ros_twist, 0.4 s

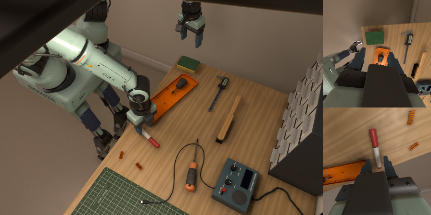R 388 -127 54, 0 0 -100, -29 -96 0, 38. L 387 266 182, 3 14 -99, 97 -24 0, 66. Camera 661 -476 800, -28 50 -82, 87 48 0

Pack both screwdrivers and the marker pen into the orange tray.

right_twist: {linear: {x: 0.003, y: -0.004, z: -0.033}, angular: {x: 0.00, y: 0.00, z: -0.02}}
right_gripper: {position: 0.038}
left_twist: {linear: {x: 0.000, y: 0.000, z: 0.000}, angular: {x: 0.00, y: 0.00, z: 0.00}}
left_gripper: {position: 0.066}
